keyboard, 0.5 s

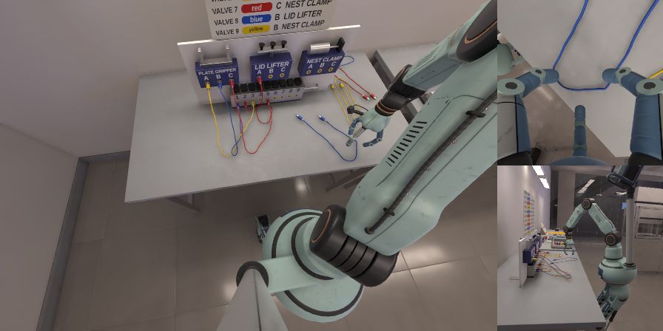R 443 599 355, -9 98 -19, 83 18 53, 67, tips 0 -41 144, 36 21 144, -37 21 144. Base. Head -9 68. Camera 661, 0 93 37, 100 0 0

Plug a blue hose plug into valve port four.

> d9 s8
